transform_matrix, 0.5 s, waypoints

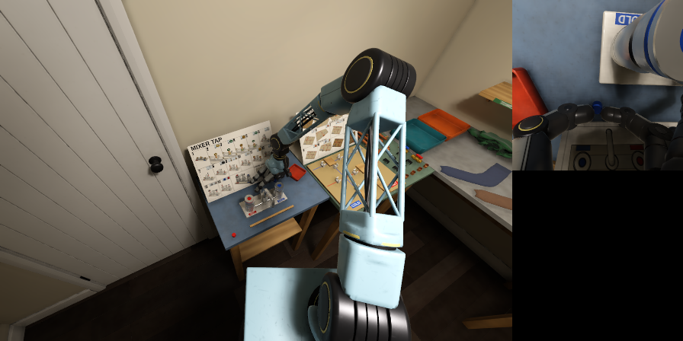R 688 113 17, -2 5 -100, -47 88 5, 8, tips 0 -17 157, 30 124 157, 0 15 160, -30 123 159. Base. Camera 17 204 906, 64 1 -77, 1 -100 0
matrix: -0.884 -0.467 -0.024 0.688 -0.468 0.883 0.048 0.113 -0.002 0.054 -0.999 0.017; gripper: 0.008; thumb: 0.000 -0.017 0.157; index: 0.030 0.124 0.157; middle: 0.000 0.015 0.160; ring: -0.030 0.123 0.159
base: 0.000 0.000 0.000

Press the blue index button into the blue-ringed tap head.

matrix: -0.884 -0.467 -0.024 0.689 -0.467 0.883 0.048 0.112 -0.002 0.054 -0.999 0.025; gripper: 0.029; thumb: 0.000 -0.027 0.158; index: 0.030 0.125 0.157; middle: 0.000 0.026 0.160; ring: -0.030 0.126 0.156
